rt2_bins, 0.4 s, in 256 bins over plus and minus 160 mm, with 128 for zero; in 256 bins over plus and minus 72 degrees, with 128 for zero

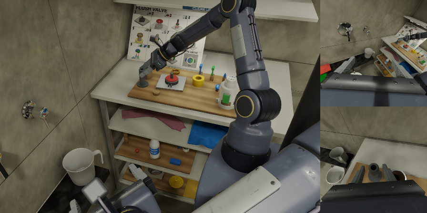R 570 -427 86, 70 28 -65, 37 -93 0, 52. L 310 284 294, 68 -59 -44, -59 -79 17, 110. Base. Camera 116 498 707, 29 -72 -63, -93 -36 -1

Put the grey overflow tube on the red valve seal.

0 129 128 123 128 128 128 134 128 128 128 128 128 128 0 128 128 128
